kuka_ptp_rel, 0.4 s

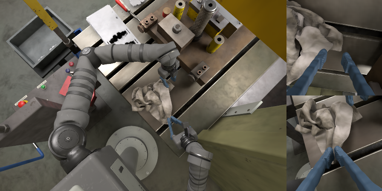R joints 25 15 -35 133 91 -122 -148, 388 39 98, 19 63 -75, 97 -25 3, 2. L joints 63 46 -60 101 -132 111 -76, 529 191 80, -1 -27 -96, 100 -1 0, 36. Camera 259 110 947, 13 14 -98, 74 -68 0

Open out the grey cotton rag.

R: PTP_REL {A1 -0.07, A2 -0.01, A3 0.12, A4 -0.01, A5 0.07, A6 -0.03, A7 -0.09}
R: GRIP(3.5)
L: PTP_REL {A1 0.06, A2 -0.06, A3 -0.07, A4 -0.03, A5 -0.01, A6 0.00, A7 0.05}
